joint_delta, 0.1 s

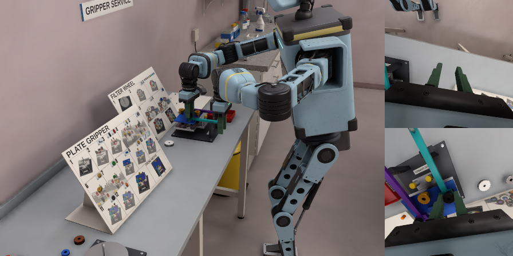R joints 85 6 -81 71 71 -90 -92, 507 5 110, 0 1 -100, 41 91 1, 24. L joints 94 63 -89 128 -96 88 51, 352 272 173, 0 0 -100, 25 97 0, 33. Torso joints 498. Base. Camera 336 1596 828, 9 -89 -44, -100 -9 -1

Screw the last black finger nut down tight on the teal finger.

R488496519493486488781476 L499500499499500499499500
